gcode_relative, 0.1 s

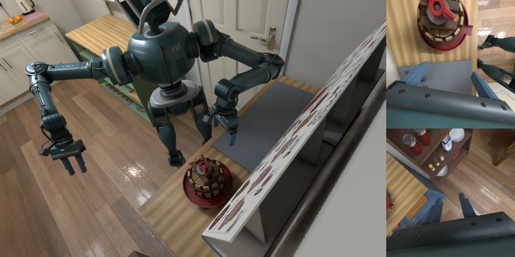R 407 -469 1059, 49 -6 -87, -13 -99 0, 40. L 460 131 1067, 3 -12 -99, -98 -20 -1, 104. Base. Camera 924 -15 1701, -64 5 -76, 26 95 -16

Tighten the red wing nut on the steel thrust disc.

T2 G91 G1 X-6.7 Y10.2 Z-3.2 A-0.4 B0.5 C1.5 S103.6
